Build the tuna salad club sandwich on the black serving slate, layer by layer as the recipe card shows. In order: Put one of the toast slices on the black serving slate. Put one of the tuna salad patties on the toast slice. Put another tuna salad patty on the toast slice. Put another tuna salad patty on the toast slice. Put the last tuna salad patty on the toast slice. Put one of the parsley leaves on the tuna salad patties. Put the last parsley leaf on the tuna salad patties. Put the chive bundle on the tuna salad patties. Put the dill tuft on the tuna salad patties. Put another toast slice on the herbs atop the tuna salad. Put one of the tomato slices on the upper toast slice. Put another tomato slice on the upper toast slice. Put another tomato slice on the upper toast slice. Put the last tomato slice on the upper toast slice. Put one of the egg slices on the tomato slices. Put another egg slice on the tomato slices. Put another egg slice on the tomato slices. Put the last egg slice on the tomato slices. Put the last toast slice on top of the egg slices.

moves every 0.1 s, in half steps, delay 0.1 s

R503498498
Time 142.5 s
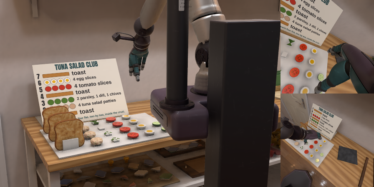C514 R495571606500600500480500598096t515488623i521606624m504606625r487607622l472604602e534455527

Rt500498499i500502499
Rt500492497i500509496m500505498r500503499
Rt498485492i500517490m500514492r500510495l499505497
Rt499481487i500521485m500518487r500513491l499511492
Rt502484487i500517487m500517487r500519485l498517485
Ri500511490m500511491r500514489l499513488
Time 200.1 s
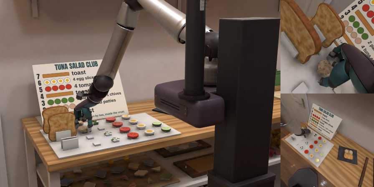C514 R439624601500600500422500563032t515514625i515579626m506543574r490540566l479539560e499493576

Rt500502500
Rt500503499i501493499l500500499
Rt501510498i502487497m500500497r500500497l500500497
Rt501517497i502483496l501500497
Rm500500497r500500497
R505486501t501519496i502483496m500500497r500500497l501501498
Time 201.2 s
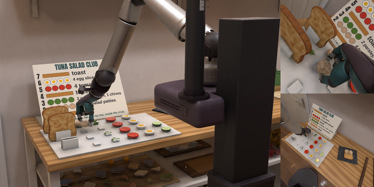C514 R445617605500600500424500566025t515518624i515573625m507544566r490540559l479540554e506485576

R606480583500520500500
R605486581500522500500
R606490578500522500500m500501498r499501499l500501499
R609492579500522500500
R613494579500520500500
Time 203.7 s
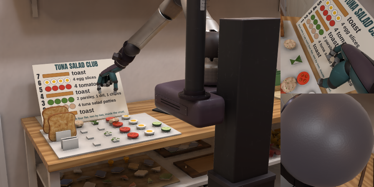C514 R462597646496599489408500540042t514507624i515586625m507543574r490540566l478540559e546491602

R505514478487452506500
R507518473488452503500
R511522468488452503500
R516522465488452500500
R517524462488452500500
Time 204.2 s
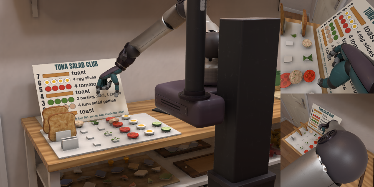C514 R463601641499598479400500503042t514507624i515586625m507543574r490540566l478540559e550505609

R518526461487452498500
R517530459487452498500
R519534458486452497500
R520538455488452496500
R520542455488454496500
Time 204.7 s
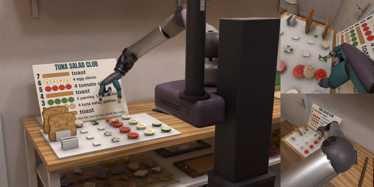C514 R467607633509595472405500469042t514507624i515586625m507543574r490540566l478540559e546515611

R518544461491460496500
R515546467492468495500
R510536478496480498500
R506520487
R504506495
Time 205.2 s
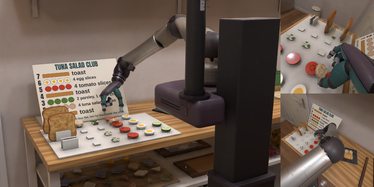C514 R470615626518593469415500448042t514507624i515586625m507543574r490540566l478540559e541522612

hold
hold
hold
R501518497
R500536496499500498500
R499548494
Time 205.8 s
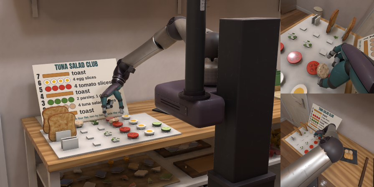C514 R470617625519593470415499447042t514507624i515586625m507543574r490540566l478540559e541523612

R500546496
R501530497
R502516499
hold
hold
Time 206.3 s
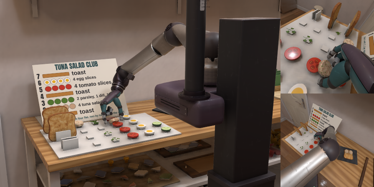C514 R470625625519593469415500447042t514507624i515586625m507543574r490540566l478540559e539529612

hold
Rt500506500i500493500
Rt500512500i500487500
Rt500512500i500488500
Rt500509500i500495500
Rt501499500i501498500
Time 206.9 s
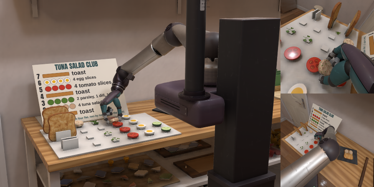C514 R469625625519593469415500447027t514517625i515575625m507543574r490540566l478540559e539529612

Rt501505499i501491499m500500499r500500498l500500499
Rt501512498i502484497m500500497r500500497l501500497
Rt501516497i502484497r500500497
R502486499t501519496i502482496m500500497r500500497l501501498
R502464499m500500497r500500497l500500498
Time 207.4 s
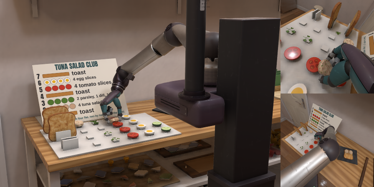C514 R469625625519593469415500447026t515517624i515573625m507544571r490540563l479540556e539529612

R514442508503508501500t501518497m500500497r500500497l500500498
R534432521507520503500m500500497r500500497l500500498
R556442538508534505500
R571462548509542506500m500500497r500501497l500501498
R579480553510546505500
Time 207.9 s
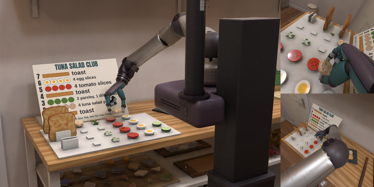C514 R475614629514594470410500457026t515518624i515573625m507544566r490540559l479540553e546520612

R581490552512546504500
R579492550511546503500m500501498r500501499l500501499
R580496547513546502500
R579496550513546502500
R578496551513546502500r499501499l500500499
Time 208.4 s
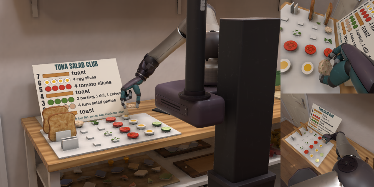C514 R490613640503597475401500489026t515518624i515573625m507545563r490542557l478542551e565511611

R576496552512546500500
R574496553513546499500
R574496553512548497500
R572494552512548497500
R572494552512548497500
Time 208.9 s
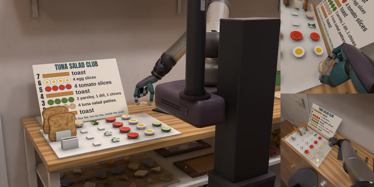C514 R505612652496599484402500522026t515518624i515573625m507545563r489542556l478542551e578505607

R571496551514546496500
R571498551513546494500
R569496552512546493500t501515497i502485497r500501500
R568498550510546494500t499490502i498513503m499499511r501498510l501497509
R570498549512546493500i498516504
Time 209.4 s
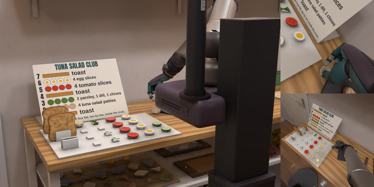C514 R520612663496600493415500553000t516535621i517555622m507544563r490543556l478541551e584500603

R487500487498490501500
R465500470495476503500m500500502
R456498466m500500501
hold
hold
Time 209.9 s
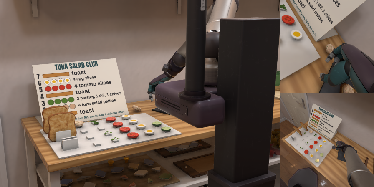C514 R520612663496600493415500552020t515522624i515571626m506543574r490540566l479539560e585500602

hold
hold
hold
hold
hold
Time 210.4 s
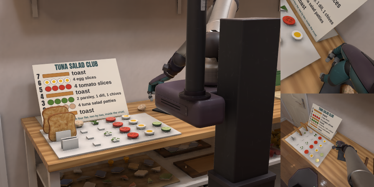C514 R520612663496600493415500552020t515522624i515571626m506543574r490540566l479539560e585500602

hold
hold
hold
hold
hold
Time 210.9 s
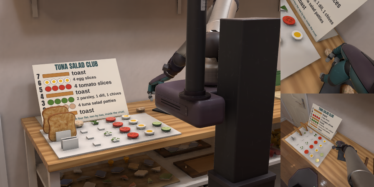C514 R520612663496600493415500552020t515522624i515571626m506543574r490540566l479539560e585500602

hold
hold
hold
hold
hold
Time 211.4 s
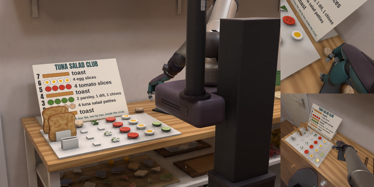C514 R520612663496600493415500552020t515522624i515571626m506543574r490540566l479539560e585500602

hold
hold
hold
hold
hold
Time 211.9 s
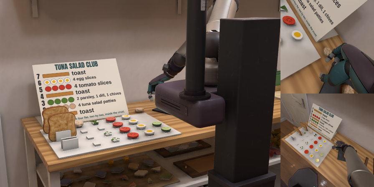C514 R520612663496600493415500552020t515522624i515571626m506543574r490540566l479539560e585500602

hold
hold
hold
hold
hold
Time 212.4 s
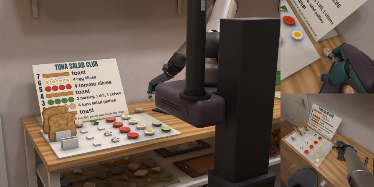C514 R520612663496600493415500552020t515522624i515571626m506543574r490540566l479539560e585500602

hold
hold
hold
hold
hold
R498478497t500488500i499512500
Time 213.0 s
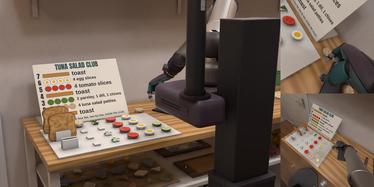C514 R520612663496600493415500552020t515522624i515571626m506543574r490540566l479539560e585500602

R495458499502500499500t500486500i499514500
R474452511509504495500i500511500
R449468524515508491500
R424500541521512485500
R415528552525514483500
